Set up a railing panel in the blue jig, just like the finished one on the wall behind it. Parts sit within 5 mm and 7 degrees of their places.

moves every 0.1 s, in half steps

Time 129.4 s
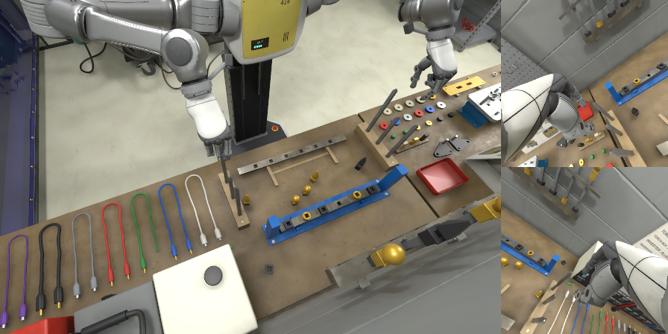C562 R484636336500600500538500407022t514524634i516578635m506546580r489544571e391584395 L636650399500600500462500592022t514476634i516422635m507453580r489456571e660587505

hold
hold
hold
hold
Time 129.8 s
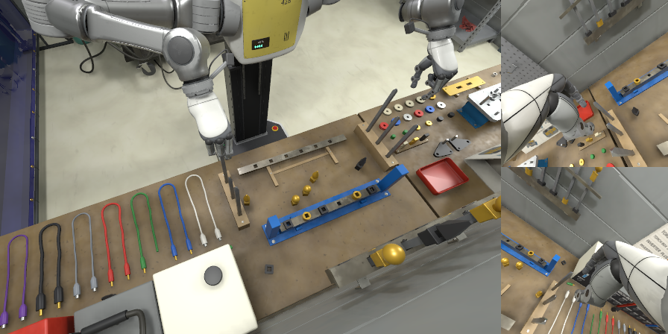C562 R484636336500600500538500407022t514524634i516578635m506546580r489544571e391584395 L636650399500600500462500592022t514476634i516422635m507453580r489456571e660587506

hold
hold
hold
hold
hold
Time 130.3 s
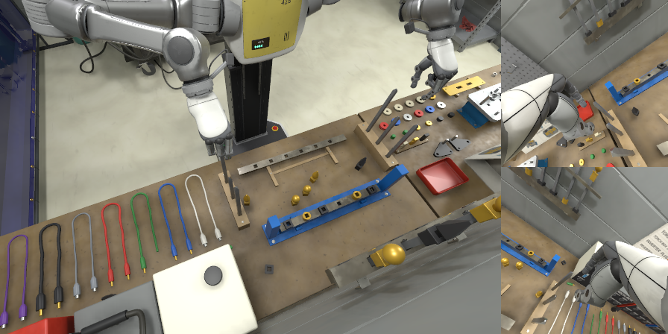C562 R484636336500600500538500407022t514524634i516578635m506546580r489544571e391584395 L636650399500600500462500592022t514476634i516422635m507453580r489456571e660587506

R508508486t500501500i500498500
R519518468t501505500i500495500
R530530448t501508501i500492500
R537540435500500502500t501510501i500490500
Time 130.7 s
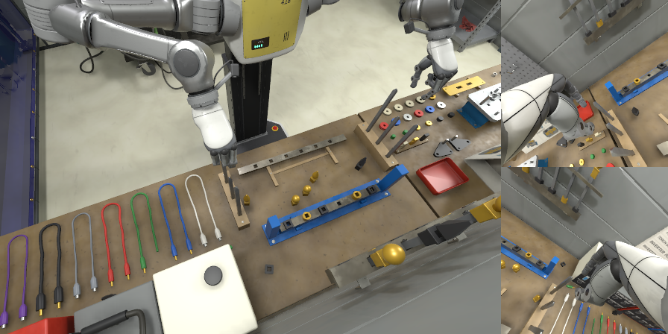C562 R488640329500600501538501408015t515528634i517573635m506546580r489544571e396584389 L636650399500600500462500592022t514476634i516422635m507453580r489456571e660587505

R542546428501500504500t500501500i500497500
R544548425501500504500t501507498i501492498m500501498r500500498e564508438
R542552426501502504500t500502500i500498500m500501500r500500501
R540556428501502506500t500501500i500499500r500500501
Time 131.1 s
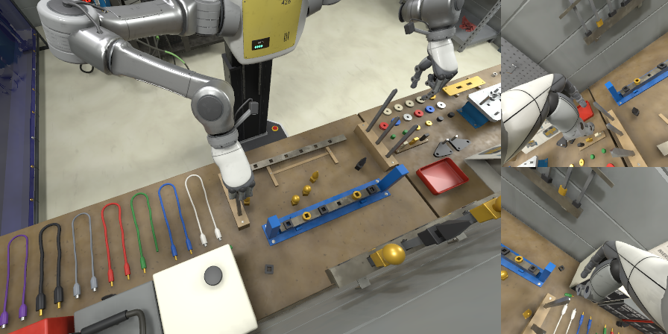C562 R496649315497600503538504408006t516534633i517566634m507547579r489544570e410586376 L636650399500600500462500592022t514476634i516422635m507453580r489456571e660587506

R536564429501500508500t500503499i500497499m500500499r500500499
R533570431501500508500t500501500i500499500m500500501r499500500
R528578438504502510500t500502500i500499500r499500500e575532453
R523584443504502510500t500505499i500496499m500500499r500500499
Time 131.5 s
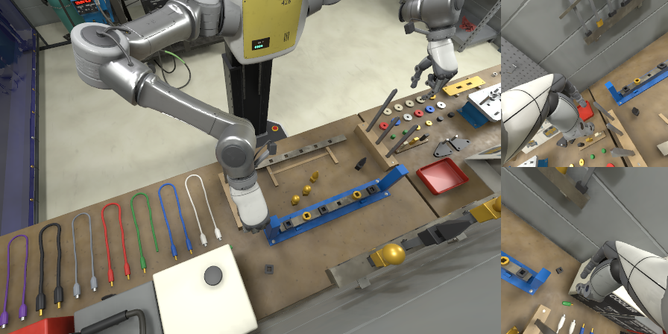C562 R504666298489599507537511408004t516536634i517565635m507547580r489544571e425593364 L636650399500600500462500592022t514476634i516422635m507453580r489456571e660587506

R520586450504502511500t500498501i500502501m500500501r501500501
R516590455504502511500t500502500i500498500m500500499r501500500
R514594461504502511500t499497501i499503501m500500501r500500501
R512598465504502513500e578562472
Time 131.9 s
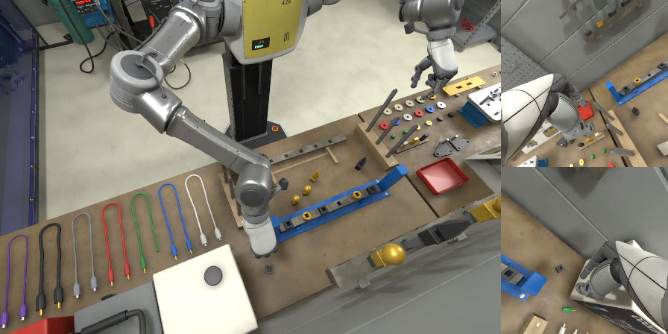C562 R508686287481597513534519408002t516537634i517564635m507547579r489544571e440604356 L636650399500600500462500592022t514476634i516422635m507453580r489456571e660587506

R515598467506502513500e587562477
R519596470506500513500
R524590476504500513500
R525582479504502511500
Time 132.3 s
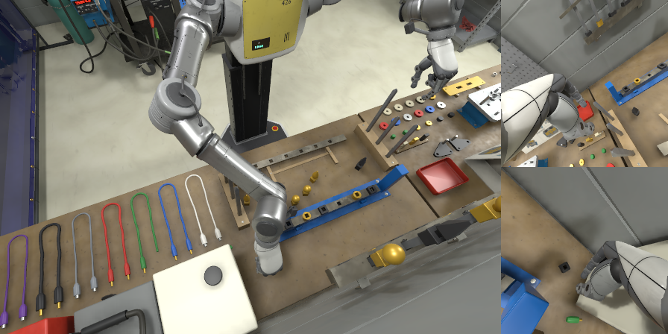C562 R512707280471594519531528409004t516536634i517565635m507547580r489544571e459618352 L636650399500600500462500592022t514476634i516422635m507453580r489456571e660587506

R526566483504502510500
R527552489501500508500
R521536492501500506500
R513522496501500504500
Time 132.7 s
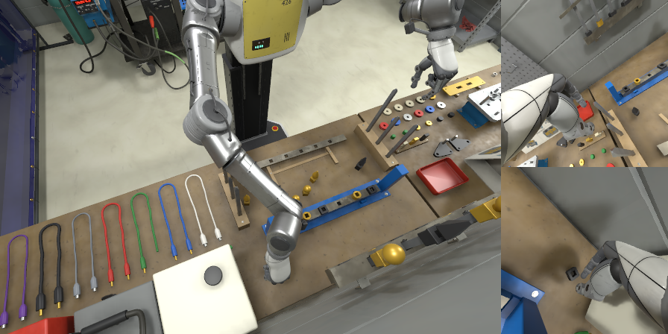C562 R517720277466591523528533410004t516536634i517565635m507547580r489544571e475631354 L636650399500600500462500592022t514476634i516422635m507453580r489456571e660587506

R508510499498500502500
hold
hold
hold
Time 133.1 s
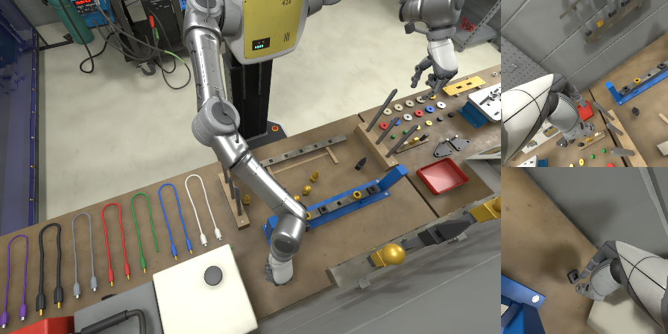C562 R519721277464591522528533410004t516536634i517565635m507547580r489544571e478633354 L636650399500600500462500592022t514476634i516422635m507453580r489456571e660587506

hold
hold
R496498503
R494498503
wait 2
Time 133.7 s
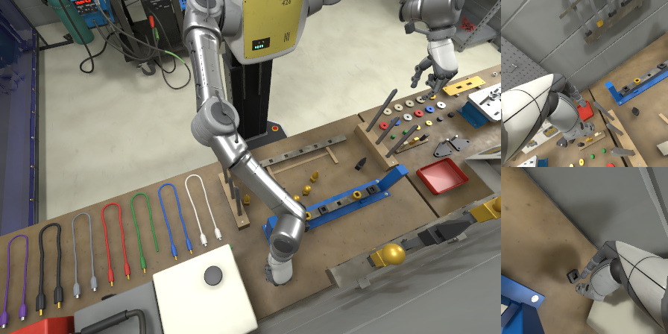C562 R518721277465591522528533410004t516536634i517565635m507547580r489544571e478633354 L636650399500600500462500592022t514476634i516422635m507453580r489456571e660587506

hold
R494506503
R490514504
R491522506
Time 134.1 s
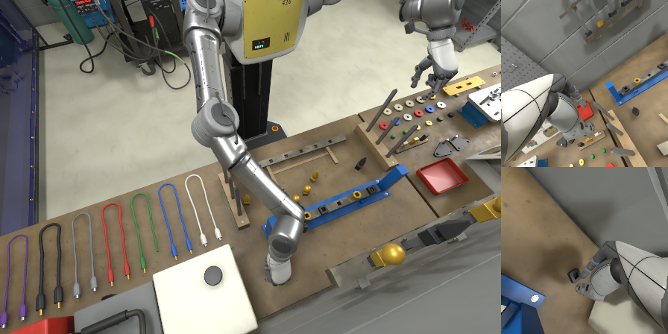C562 R518724277465591522528533410004t516536634i517565635m507547580r489544571e477634354 L636650399500600500462500592022t514476634i516422635m507453580r489456571e660587506

R491524506
R493524505
R493520505
R495514505
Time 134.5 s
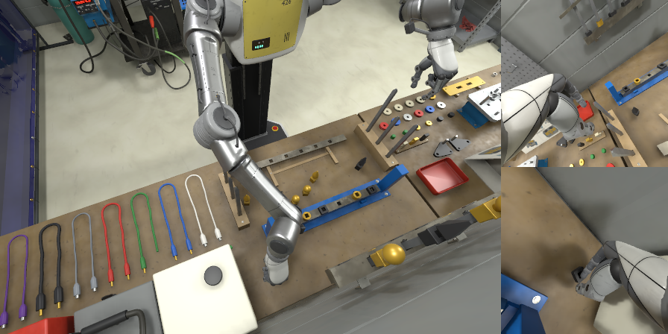C562 R517729277465591522528533410004t516536634i517565635m507547580r489544571e478638355 L636650399500600500462500592022t514476634i516422635m507453580r489456571e660587506

R497508505e521510503
hold
R499506508
R501504508i499503501
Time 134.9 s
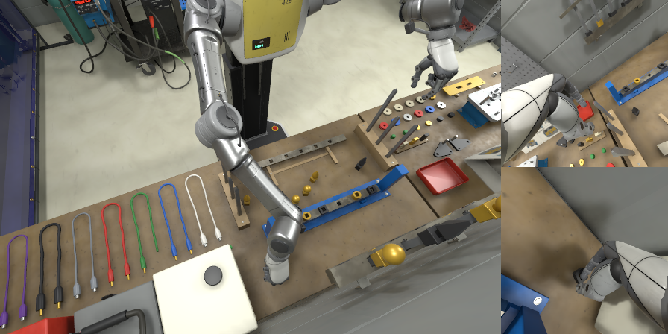C562 R517729278464591522528533410004t516536634i517564635m507547580r489544571e479638355 L636650399500600500462500592022t514476634i516422635m507453580r489456571e660587506

R502504510i499504501
R506500511
R508500513i499503501
R511500514
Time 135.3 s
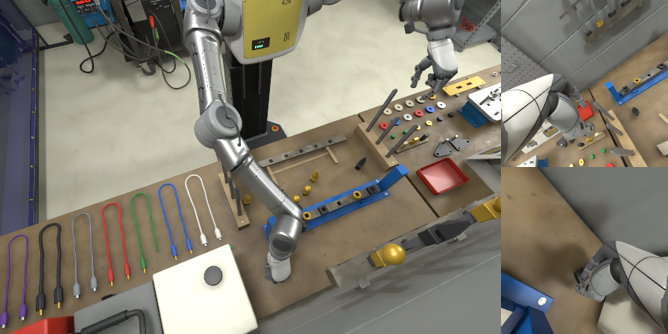C562 R519729279465591522528533410004t516536634i517565635m507547580r489544571e479638355 L636650399500600500462500592022t514476634i516422635m507453580r489456571e660587506

R511500514i500503501
R511502516
R513502516
R513502518
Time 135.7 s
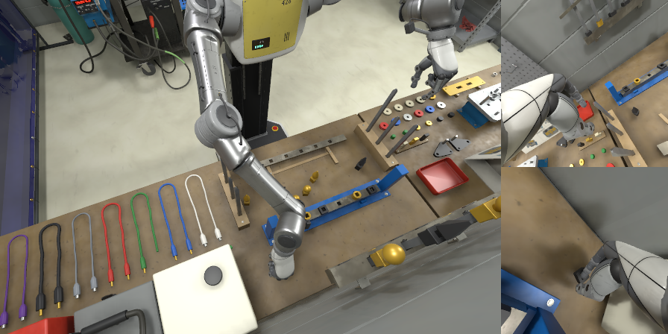C562 R522729281465591522528532410005t516535634i517566636m507547580r489544571e479637355 L636650399500600500462500592022t514476634i516422635m507453580r489456571e660587506

R515502518
R515502518
R515502516
R511502514i499502501
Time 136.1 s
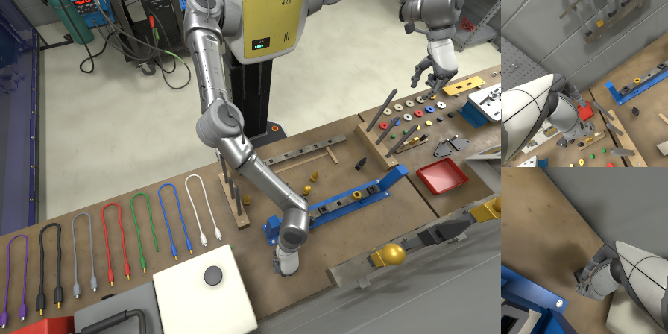C562 R525729284465591522528532410005t516535634i517566636m507547580r489544571e480637355 L636650399500600500462500592022t514476634i516422635m507453580r489456571e660587506

R511502514
R508502513
R508502513
R506502511
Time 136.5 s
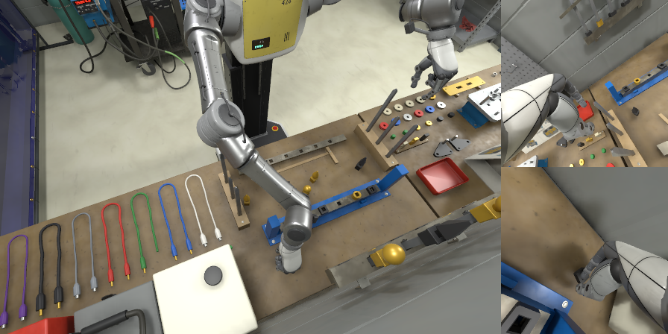C562 R528729285465591522528532410005t516535634i517566636m507547580r489544571e481636355 L636650399500600500462500592022t514476634i516422635m507453580r489456571e660587506

R506502511i500503500
R504502510
R501502508
hold
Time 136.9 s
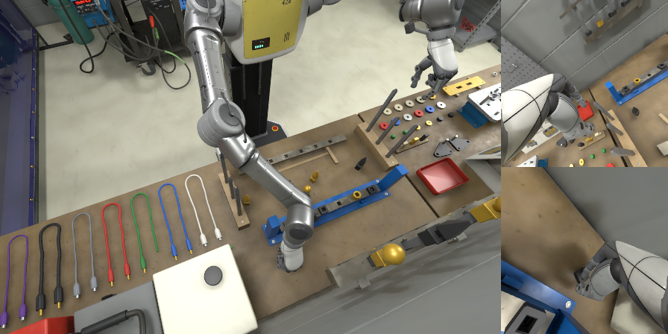C562 R529729286465591522528532410005t516535634i517565635m507547580r489544571e481636355 L636650399500600500462500592022t514476634i516422635m507453580r489456571e660587506

hold
hold
R499484504
R498466502
R498454500i499500500
